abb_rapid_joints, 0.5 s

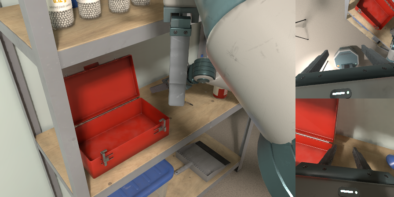R joints 18 39 -7 109 1 -85 -134, 661 -567 738, 60 -53 -60, -62 -78 7, 62. L joints 106 3 -69 71 100 -115 73, 600 -53 1091, 0 0 -100, 0 -100 0, 128. Torso joints 555. Camera 608 364 1336, 9 -81 -58, -100 -10 -1
T_ROB_R: MoveAbsJ [17.7,39.3,-6.6,108.9,1.2,-85.5,-133.9], vmax, fine, tool0;
T_ROB_R: g_MoveTo 62.4;
T_ROB_L: MoveAbsJ [106.5,2.7,-69.1,70.8,99.5,-115.3,73.3], vmax, fine, tool0;
T_ROB_L: g_MoveTo 128.0;
Set_torso [554.7];

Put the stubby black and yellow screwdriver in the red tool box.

T_ROB_R: MoveAbsJ [3.6,48.8,9.5,108.1,30.0,-86.3,-143.2], vmax, fine, tool0;
T_ROB_R: g_MoveTo 58.4;
T_ROB_L: MoveAbsJ [106.5,2.7,-69.1,70.8,99.5,-115.3,73.2], vmax, fine, tool0;
